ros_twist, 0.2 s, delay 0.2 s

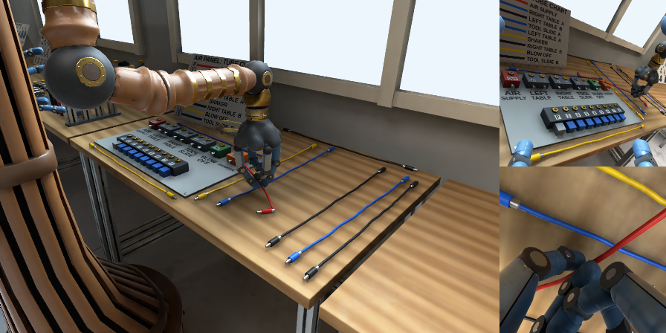R 395 -410 38, -3 -8 -100, 93 -36 0, 2, tips 0 -10 178, -26 0 114, 0 12 180, 12 0 157. L 122 296 245, 84 -55 1, -19 -26 95, 195, tips 0 110 179, 110 0 179, 0 -110 179, -110 0 179. Camera -220 -1006 505, 63 64 -44, 72 -70 0

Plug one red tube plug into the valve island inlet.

right_twist: {linear: {x: 0.002, y: -0.002, z: -0.011}, angular: {x: 0.00, y: 0.00, z: 0.00}}
right_gripper: {position: 0.000}
right_thumb: {thumb_x: 0.000, thumb_y: 0.000, thumb_z: 0.000}
right_index: {index_x: 0.000, index_y: 0.000, index_z: 0.000}
right_middle: {middle_x: 0.000, middle_y: 0.000, middle_z: 0.000}
right_ring: {ring_x: 0.000, ring_y: 0.000, ring_z: 0.000}
left_twist: {linear: {x: 0.000, y: 0.000, z: 0.000}, angular: {x: 0.00, y: 0.00, z: 0.00}}
left_gripper: {position: 0.195}
left_thumb: {thumb_x: 0.000, thumb_y: 0.000, thumb_z: 0.000}
left_index: {index_x: 0.000, index_y: 0.000, index_z: 0.000}
left_middle: {middle_x: 0.000, middle_y: 0.000, middle_z: 0.000}
left_ring: {ring_x: 0.000, ring_y: 0.000, ring_z: 0.000}
